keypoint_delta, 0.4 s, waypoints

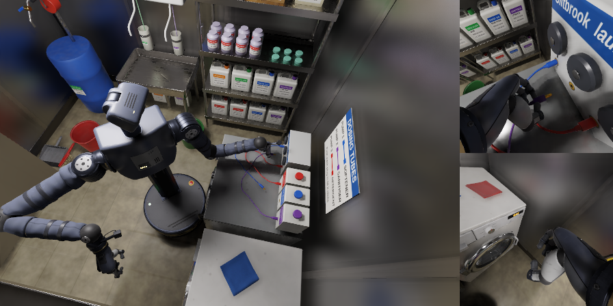R -431 1119 65, 25 97 4, 16 0 -99, 17, tips 17 24 106, 17 69 107, 6 44 74, -10 40 66, -22 39 59. L 303 1264 707, 30 90 -32, -19 -27 -94, 2, tips 19 -35 105, 18 -58 107, 6 -45 62, -10 -43 56, -22 -42 50. Base. Camera 1303, 3 87 49, 100 -4 0

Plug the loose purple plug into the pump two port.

R500500500500500505501500496t500500500i500500500m500500499r500500499l501500500 L504499500501502503500500495t500493496i502510494m500500500r500499500l500500500 B500500500
